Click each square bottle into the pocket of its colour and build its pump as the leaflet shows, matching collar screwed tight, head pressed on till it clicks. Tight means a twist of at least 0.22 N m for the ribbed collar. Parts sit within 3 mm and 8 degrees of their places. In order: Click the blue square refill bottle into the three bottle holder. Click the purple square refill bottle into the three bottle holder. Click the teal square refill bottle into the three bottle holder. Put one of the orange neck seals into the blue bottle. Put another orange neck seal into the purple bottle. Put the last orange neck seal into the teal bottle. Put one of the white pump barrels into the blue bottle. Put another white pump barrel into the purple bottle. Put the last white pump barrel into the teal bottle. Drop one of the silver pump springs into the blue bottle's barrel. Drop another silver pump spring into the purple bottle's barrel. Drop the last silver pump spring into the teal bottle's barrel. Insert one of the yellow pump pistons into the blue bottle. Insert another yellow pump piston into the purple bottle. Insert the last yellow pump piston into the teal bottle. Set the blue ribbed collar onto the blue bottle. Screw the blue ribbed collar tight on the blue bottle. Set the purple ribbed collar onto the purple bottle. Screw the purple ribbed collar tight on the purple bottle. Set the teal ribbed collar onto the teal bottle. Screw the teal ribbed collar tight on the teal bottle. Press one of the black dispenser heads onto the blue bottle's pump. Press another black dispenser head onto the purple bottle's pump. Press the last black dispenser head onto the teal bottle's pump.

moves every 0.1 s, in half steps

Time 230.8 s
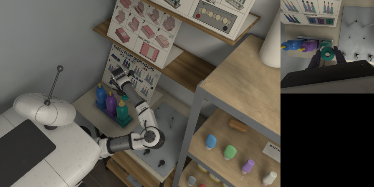C551 R473795485508598520593499463042e510752393

R452530511495472503500
R478532505
R496522500500496500500
hold
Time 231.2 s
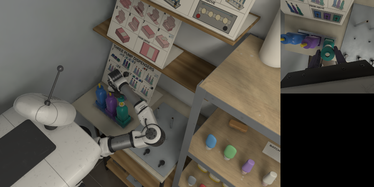C551 R469801486506598519596500472042e511755398

R500500500500500500500
hold
hold
R500504500
R500508500501502502500
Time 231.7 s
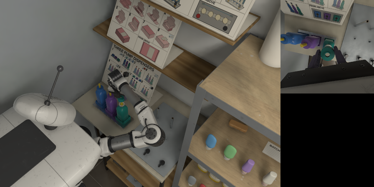C551 R468801486506598519596500471042e511755398

R500512500
R502518499
R499530498
R500540500
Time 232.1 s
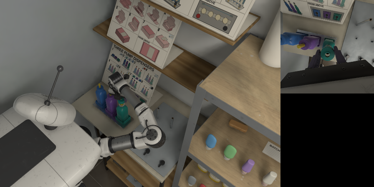C551 R468805486505598519596500471042e512757397

R500544500
R499542498
R499532498
R500518500
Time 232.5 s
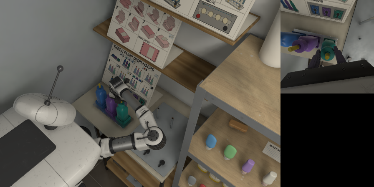C551 R468814485505598519596501471042e513761397

R500508500
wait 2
R500504500500500500514
R500504500500500500512
hold
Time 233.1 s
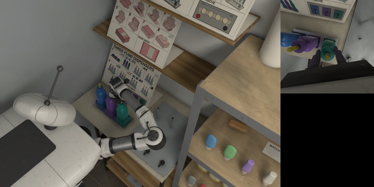C551 R468814485505598519596500471046e513761397

hold
R500498500
hold
hold
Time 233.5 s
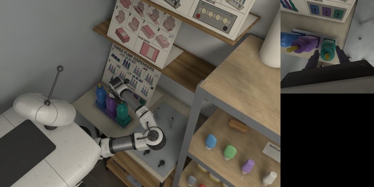C551 R468814485505598519596501471054e513761397

hold
R500500496487500504500
R499500494475502508500
R497500495472502507500
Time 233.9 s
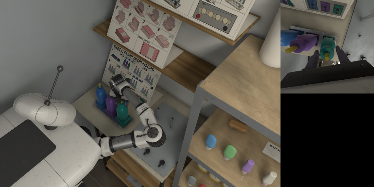C551 R468814485502600508595501470054e512760401

R497500495477500507500
R498500496487500504500
hold
R500500500498500501500
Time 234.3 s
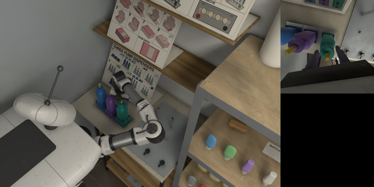C551 R468814484499600499595500470054e512759405

hold
hold
R500502500501500497500
R500502500501498497493
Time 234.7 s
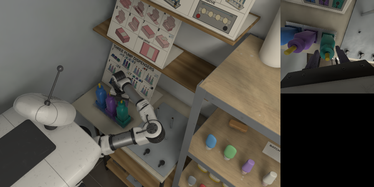C551 R468814484500600499595500470054e512759405

hold
hold
R500500500500500500504
hold
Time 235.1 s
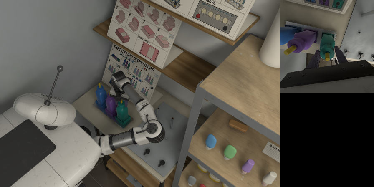C551 R468815484500600499596500471048e512759405

R500500500500500500493
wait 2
R500500500500500500504
R500500500500500500493
hold
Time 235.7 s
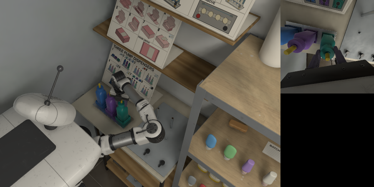C551 R468815484500600499596500471043e512759405

hold
R500500500500500500504
hold
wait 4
R500504500500544500500
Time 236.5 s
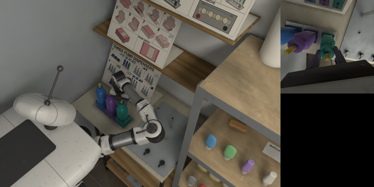C551 R468815484500600499596500471042e512759405

R502506499500588500500
R502506499500608500500
R502506499499610498500e496486497
R502506499499610498500e500500500
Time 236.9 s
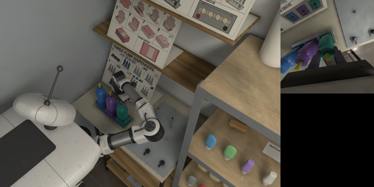C551 R468815484500600499554499416042e510754405

R500506500500610500500
R502506499500610500500e500502500
R502506499500610500500e502504499
R502506499500610500500e502506499
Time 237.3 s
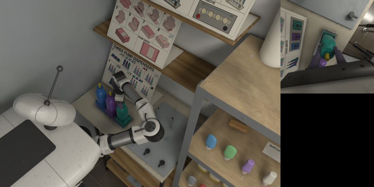C551 R468815484500600499478499402042e510754404

R500506500500610500500e502504499
R500504500500610500500
R500504500500610500500e500502500
R500504500500612500500e501504497
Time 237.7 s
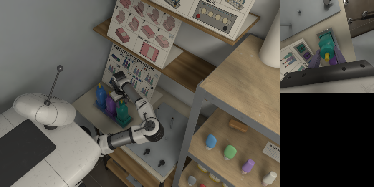C551 R468815484499600499421499439042e510753404

R499504498500610500500e502506499
R499504498500610500500e502504499
R500504500500610500500e499498498
R500504500500610500500e501504502
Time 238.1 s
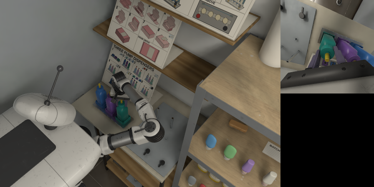C551 R468815484499600500403499524042e510754404

R500502500500610500500
R500502500500610500500e503506501
R500502500500610500500e501504502
R500502500500610500500e503508501
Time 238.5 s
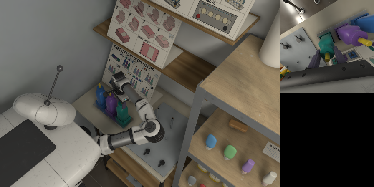C551 R468815484500600500450500586042e510754404

R498504501500610500500e501502502
R498502501500608500500
R501502502500608500500e496488500
R501502502500610500500e502502499
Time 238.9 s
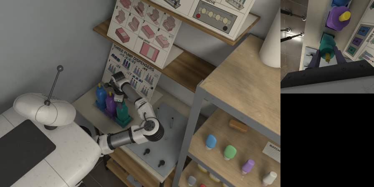C551 R468815484500600500527500596042e510752404

R501502502500602500514
R500502500500564500512
R500502500500524500500
hold
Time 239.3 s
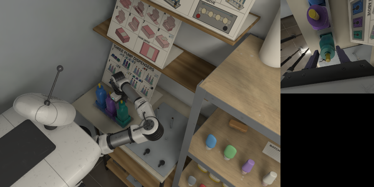C551 R468815484500600500569500573056e509751404

R501500502502500499500
R500500500
R500500500500500500500
hold
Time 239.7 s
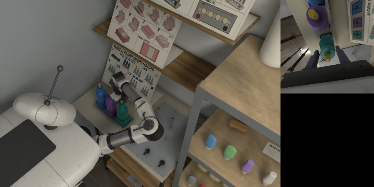C551 R468815484501600500569499572054e509751404

R500500500
hold
hold
R500498500500456500500
R501498497498414501500e512534505
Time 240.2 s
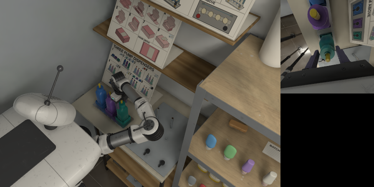C551 R468815484501600500560500580054e509752404

R501498497498396501500
R500500500499394498500
R500500500501394497500
R499500498500394500500e510542506
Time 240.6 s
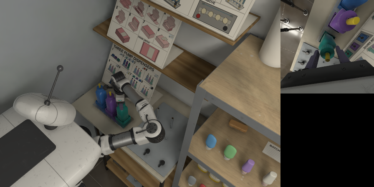C551 R468815484501600500488500599054e512759405

R502500499500394500500
R502502499500394500500
R500500500500394500500
R500500500500394500500
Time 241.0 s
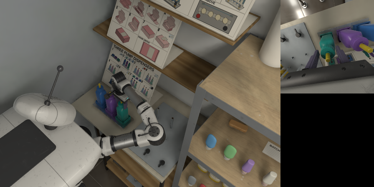C551 R468815483500600500422500562054e514767406

R502500499500394500500
R500502500500394500500e500502500
R500500500500394500500
R502500499500394500500
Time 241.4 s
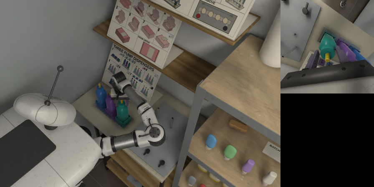C551 R468815483500600500401500489054e514769406

R501500502500394500500e500498500
R501500502500394500500e497484499
R500500500500394500500
R500500500500394500500e502512504
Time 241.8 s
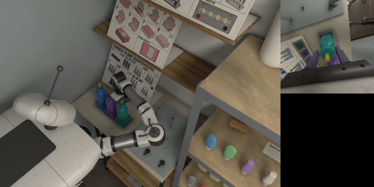C551 R468815484500600500429499429054e514770407

R501500502500394500500e499490498
R500500500500394500500
R500500500500394500500
R500500500500392500500e498492501
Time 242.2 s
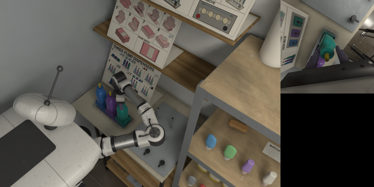C551 R468815484500600499499499400054e514771407

R501500502500394500500
R498500501500394500500e500504504
R498502501500394500500e498492501
R500500500500400500493e498484496
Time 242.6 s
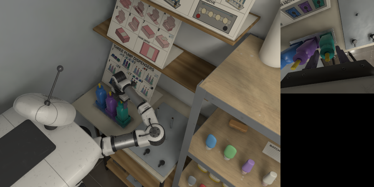C551 R468815484500600499570500428054e514769407

R499498498500436500500
hold
hold
R500500500500500500493
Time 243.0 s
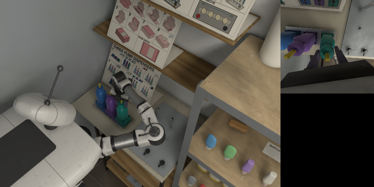C551 R468815484500600499591500459047e514768407

hold
R500500500500500500493
hold
R500500500500508500500
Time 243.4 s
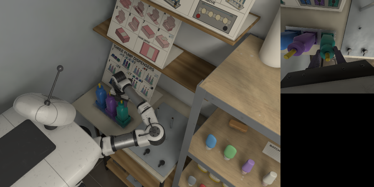C551 R468815484500600499591500460041e514769407

R501500502500544500500
R503500501500584500500
R502500499500602500500
R502502499500606500500
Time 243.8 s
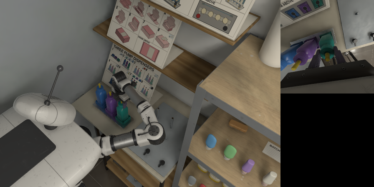C551 R468815484499600499561500421041e513765406

R500502500501608497500
R500502500499608498500
R500500500500606500500
R502500499500606500500
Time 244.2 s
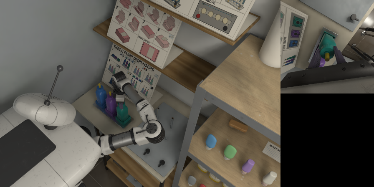C551 R468815484499600499487499401041e511757404

R502500499500606500500
R500502500499608498500e500494496
R500502500499608498500
R500502500499606498500e503508501
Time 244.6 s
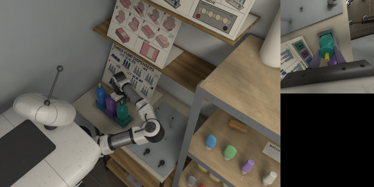C551 R468815484499600500421499439041e510754404

R500500500502606499500e501502497
R500500500501606497500e499494498
R500502500499608498500e501500502
R500500500499608498500
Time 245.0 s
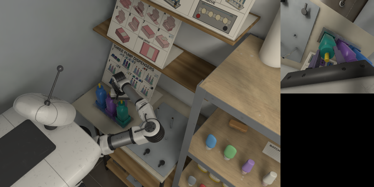C551 R468815484500600500401500512041e510754404

R500500500500608500500e501504502
R499500498500606500500e500502500
R500500500499606498500e502506504
R500502500499608498500e500500504
